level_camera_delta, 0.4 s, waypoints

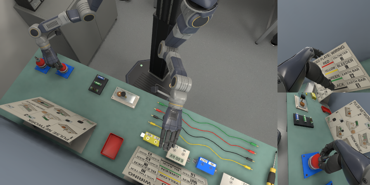R -521 1089 589, 1 100 0, 40 0 -92, 19, tips 15 30 124, 24 63 125, 6 64 125, -10 41 64, -21 40 58. L 95 858 114, -13 87 -48, 22 50 84, 96, tips 15 12 123, 21 -106 124, 4 -106 125, -13 -107 122, -28 -104 102. Base. Camera 1181, -2 94 34, 100 2 0

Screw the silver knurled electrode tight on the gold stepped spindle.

R502500500501592501485t502513496i499494499m499493498r500500495l501500497 L501500500500501500500t500500500m500500500 B500500500
